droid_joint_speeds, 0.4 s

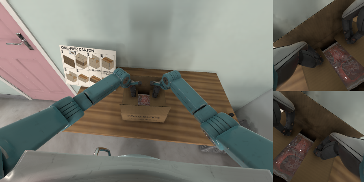R joints 38 8 -39 63 27 -69 35, 511 -83 908, -33 20 -92, 94 1 -34, 0, tips 13 46 122, 21 49 125, 3 47 123. L joints 44 8 -53 60 34 -65 45, 509 51 906, -33 -22 -92, -94 0 34, 0, tips 14 -47 123, 21 -50 125, 4 -49 122. Torso joints 477. Base. Head 4 54. Camera 97 5 1525, 59 4 -81, 7 -100 0

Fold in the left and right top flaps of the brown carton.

[0.00, 0.00, 0.00, -0.01, 0.00, 0.01, -0.01, 1.00, 0.002, 0.008, -0.004, -0.001, -0.006, -0.002, 0.000, -0.001, 0.001, 0.00, 0.00, 0.00, -0.01, 0.00, 0.00, 0.00, 1.00, 0.000, 0.000, 0.000, 0.000, 0.000, 0.000, 0.000, 0.000, 0.000, 0.000, 0.000, 0.000, 0.000, 0.00, 0.00]
